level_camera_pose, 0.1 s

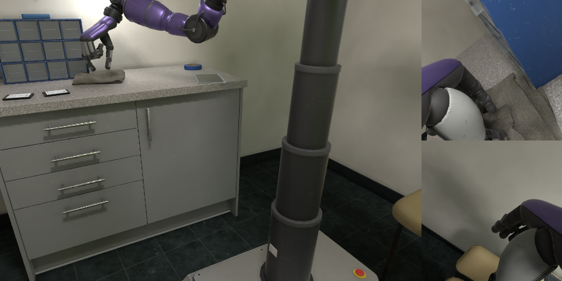R 844 -97 1244, 0 100 0, 89 0 46, 168, tips 26 -18 216, 37 182 218, 7 183 219, -22 184 213, -49 181 180. L -567 243 1559, 5 100 3, 88 -6 47, 25, tips 26 -45 218, 27 -117 219, 11 -75 128, -18 -70 114, -37 -68 103. Camera 1231, 0 39 92, 100 0 0
R711476561500600500589500546168t500500500i500500500m500500500r500500500l500500500 L358561640505600503588494547025t500500500i500500500m500500500r500500500l500500500

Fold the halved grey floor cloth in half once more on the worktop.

L361557637505600502589495546028t500502500i499497500m500500502r501500501l501500500
